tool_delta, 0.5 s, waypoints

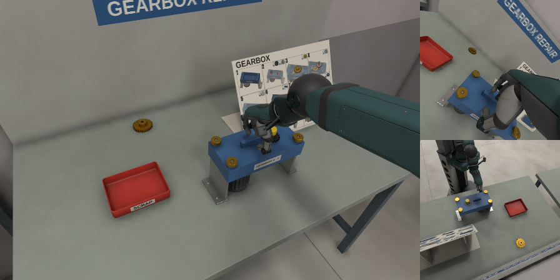R 123 480 501, 0 100 -1, -39 1 92, 26, tips 16 18 106, 17 75 108, 6 43 74. Base. Camera 699, 2 69 73, 100 -3 0

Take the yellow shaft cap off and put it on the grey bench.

R400562520499499518499t500500500i500501499m500500500 B500500500
